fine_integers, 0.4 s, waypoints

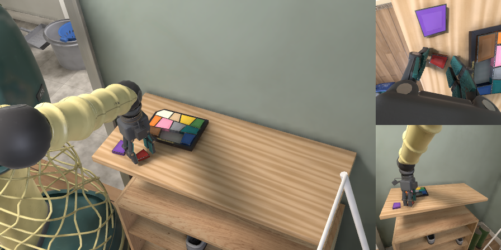R 515 -116 31, 0 0 -100, 76 65 0, 52. Base. Camera 840 -1040 1076, -12 70 -71, 99 8 -10
51543,-11639,3073,13056,28571,-16,5249,0,0,0

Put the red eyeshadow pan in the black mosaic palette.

51490,-11657,2386,13040,28563,-8,5249,22,1,0
